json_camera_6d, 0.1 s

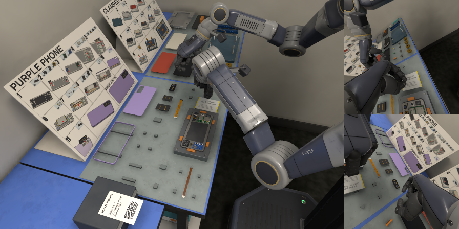R 63 -174 977, 2 71 70, -96 20 -17, 10, tips 18 30 107, 18 65 108, 6 43 74, -10 40 66, -21 39 60. L 127 -68 866, 2 71 71, -11 71 -70, 0, tips 16 -45 123, 23 -54 124, 6 -49 124, -9 -40 60, -21 -40 54. Base. Camera 636, -3 -71 -71
{"right": {"position": [0.063, -0.174, 0.977], "rotation": [0.267, 0.675, -0.688, -0.964, 0.204, -0.173], "gripper": 0.010, "thumb": [0.018, 0.030, 0.107], "index": [0.018, 0.065, 0.108], "middle": [0.006, 0.043, 0.074], "ring": [-0.010, 0.040, 0.066], "little": [-0.021, 0.039, 0.060]}, "left": {"position": [0.127, -0.068, 0.866], "rotation": [0.994, 0.059, -0.092, -0.107, 0.705, -0.701], "gripper": 0.000, "thumb": [0.016, -0.045, 0.123], "index": [0.023, -0.054, 0.124], "middle": [0.006, -0.049, 0.124], "ring": [-0.009, -0.040, 0.060], "little": [-0.021, -0.040, 0.054]}, "base": [0.000, 0.000, 0.000]}

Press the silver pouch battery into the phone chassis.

{"right": {"position": [0.063, -0.174, 0.977], "rotation": [0.266, 0.675, -0.688, -0.964, 0.204, -0.173], "gripper": 0.010, "thumb": [0.018, 0.029, 0.107], "index": [0.018, 0.065, 0.108], "middle": [0.006, 0.043, 0.074], "ring": [-0.010, 0.040, 0.066], "little": [-0.021, 0.039, 0.060]}, "left": {"position": [0.117, -0.051, 0.845], "rotation": [0.999, -0.033, 0.001, 0.024, 0.705, -0.709], "gripper": 0.000, "thumb": [0.016, -0.054, 0.119], "index": [0.023, -0.050, 0.123], "middle": [0.005, -0.044, 0.122], "ring": [-0.010, -0.040, 0.058], "little": [-0.021, -0.040, 0.053]}, "base": [0.000, 0.000, 0.000]}
